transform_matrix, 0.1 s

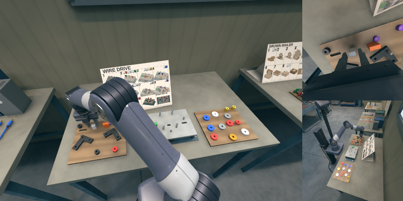R 483 397 53, 0 0 -100, -1 -100 0, 36. Base. Head -10 46. Camera 21 141 677, 69 -12 -72, -17 -99 0
matrix: 1.000 -0.009 -0.003 0.483 -0.009 -1.000 -0.003 0.397 -0.003 0.004 -1.000 0.053; gripper: 0.036
base: 0.000 0.000 0.000
head: -0.170 0.802

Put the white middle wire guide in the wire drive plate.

matrix: 1.000 -0.009 -0.002 0.483 -0.009 -1.000 -0.003 0.397 -0.002 0.003 -1.000 0.041
base: 0.000 0.000 -0.001
